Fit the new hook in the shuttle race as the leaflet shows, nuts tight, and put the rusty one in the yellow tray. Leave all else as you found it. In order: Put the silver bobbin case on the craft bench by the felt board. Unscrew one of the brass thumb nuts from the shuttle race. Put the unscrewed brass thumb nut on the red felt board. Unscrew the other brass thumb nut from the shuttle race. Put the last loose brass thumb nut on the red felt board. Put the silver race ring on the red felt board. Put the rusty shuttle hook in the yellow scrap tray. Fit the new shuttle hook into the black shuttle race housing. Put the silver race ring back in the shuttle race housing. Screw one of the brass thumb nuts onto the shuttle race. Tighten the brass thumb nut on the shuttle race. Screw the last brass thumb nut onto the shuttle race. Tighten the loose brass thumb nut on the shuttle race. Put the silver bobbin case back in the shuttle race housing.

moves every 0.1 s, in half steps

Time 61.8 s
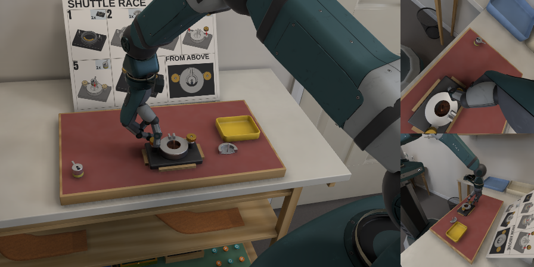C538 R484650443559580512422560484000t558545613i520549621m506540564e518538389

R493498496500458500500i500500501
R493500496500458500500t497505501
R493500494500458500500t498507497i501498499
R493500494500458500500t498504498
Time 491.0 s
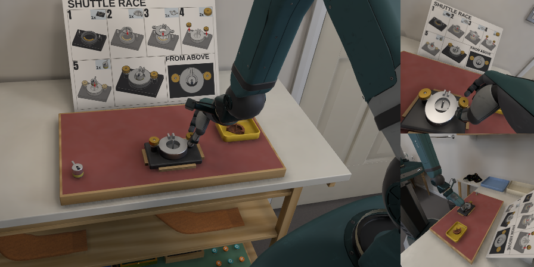C538 R506648443466594501500499600020t515522624i516571625m507543574e539517388

R493496502502458465500
R491496502506448458500
R492498498510442457500
R492498498514442460500
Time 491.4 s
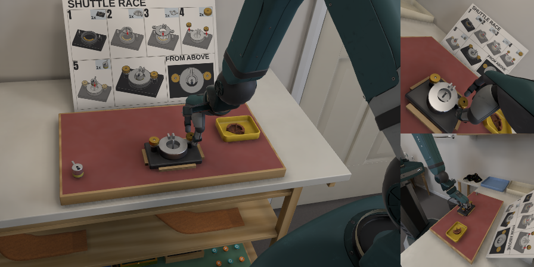C538 R506648443495600499464499593020t515522624i516572625m507543574e538515386

R493498496517444463500
R493500496520444466500
R493502494527442466500
R493502494528444469500
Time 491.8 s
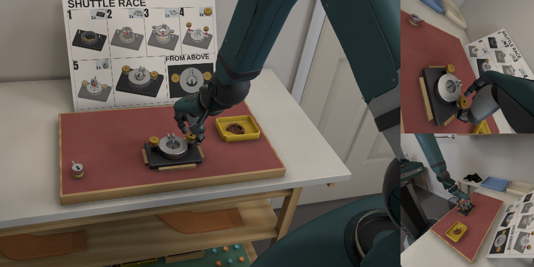C538 R505648443516597517429499571020t515522624i516572625m507543574e536515385

R496502493529452473500
R500502494525464480500
R499500496516478488500
hold
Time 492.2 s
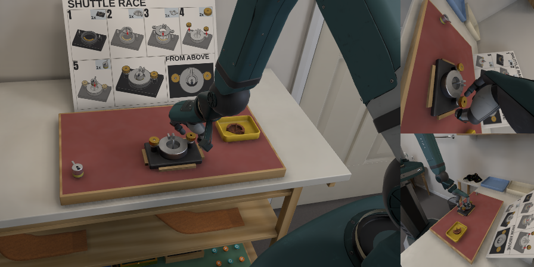C538 R505648442522591535416500554020t515522624i516572625m507543574e535516384

hold
hold
Rt500505500i500497500
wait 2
Rt500504500i500497500
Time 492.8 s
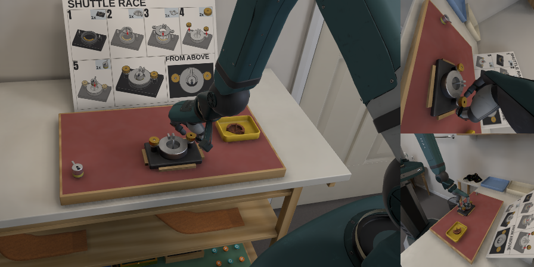C538 R505648442522591535416500554013t515528624i516568625m507543574e534516384

Rt500504500
Rt500504500i500497500
Rt500499500i500497500
hold
Ri500497501
Ri500497500
R502500501497504503500i500496500
R501500502490514507500t500504499
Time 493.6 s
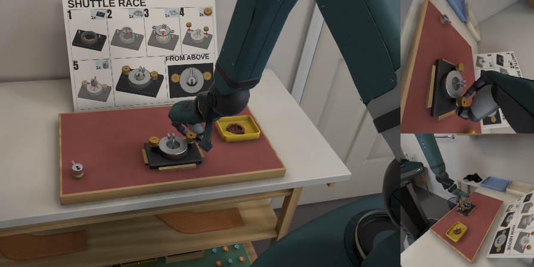C538 R505648442522591534416500554012t515527624i516564626m507543574e535516384

R501500504484522512500t501508498i501492498m500500498
R503500505478530517500m500500497
R503500505478534519500t501508499m500500497
R503498505479536521500m500500497
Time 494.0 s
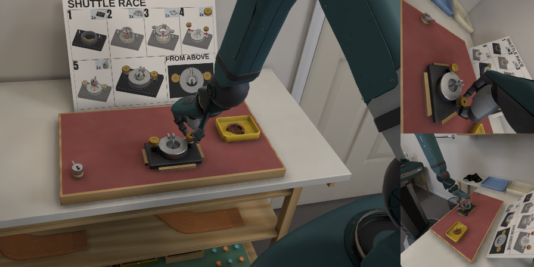C538 R505648443518596520426500567010t515528624i516563625m507543572e536515385

R503498503481536522500m500500497
R505500504484536520500m500500497
R505500504486536521500
R505500504488536521500t503507498m500500497
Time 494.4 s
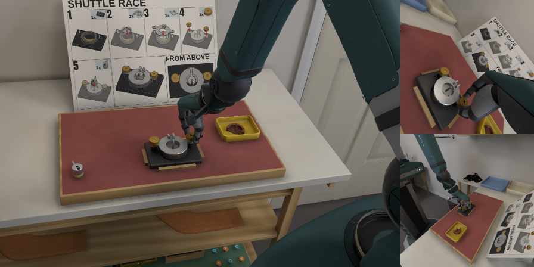C538 R505648443505600503449500586009t514529625i516563625m507543569e537515385

R506500502489536524500
R506502502491536524500
R504502501493536525500i500493498m500500497
R504502501495536526500t503509498i500491498
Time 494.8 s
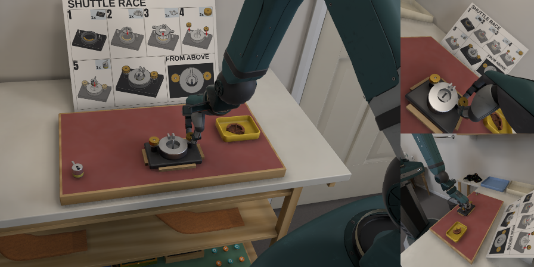C538 R506648443488599497473500596010t514529624i516563625m507543566e538515386

R506502500494536527500t504511497i501490497m500501498
R506502500496536528500t504512497i502489497m500501499
R504502499498534529500t504514497i502487496m500501499
R504502499499528525500t503515496i502486495
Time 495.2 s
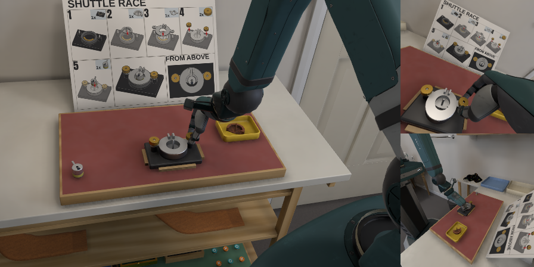C538 R506648443471596499495500600009t514529624i515562625m507544564e539516387

R502502499501518517500t504516496i502485495
R500502500502508509500
hold
hold
